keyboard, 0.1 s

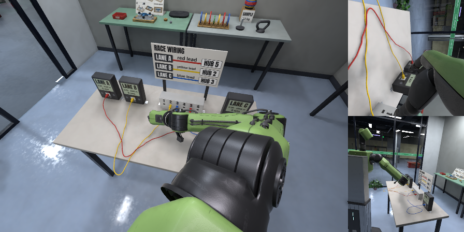R -71 586 459, 5 66 75, -100 6 2, 71, tips 15 -12 123, 15 105 124, 6 43 74, -10 41 66. Base. Head -54 52. Camera 769, 0 78 62, 100 0 0

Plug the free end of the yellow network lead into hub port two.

> x1
